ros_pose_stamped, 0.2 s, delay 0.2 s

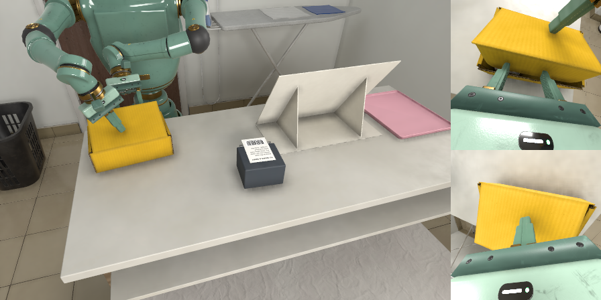R 632 -38 896, -6 34 -94, 52 -79 -32, 0. L 509 -18 882, 70 15 -70, 21 -98 0, 64. Base. Camera 1430 156 1400, -77 13 -62, 17 99 -1
right_pose: {position: {x: 0.6315, y: -0.0383, z: 0.8961}, orientation: {x: -0.945, y: -0.274, z: -0.017, w: 0.176}}
right_gripper: {position: 0.0000}
left_pose: {position: {x: 0.5093, y: -0.0182, z: 0.8822}, orientation: {x: -0.917, y: -0.098, z: -0.385, w: 0.043}}
left_gripper: {position: 0.0643}
base: {forward: 0.0000, left: 0.0000, turn_left: 0.000}

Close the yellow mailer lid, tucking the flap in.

right_pose: {position: {x: 0.6251, y: -0.0397, z: 0.8864}, orientation: {x: -0.946, y: -0.275, z: -0.012, w: 0.174}}
right_gripper: {position: 0.0002}
left_pose: {position: {x: 0.5073, y: -0.0188, z: 0.8853}, orientation: {x: -0.914, y: -0.102, z: -0.389, w: 0.043}}
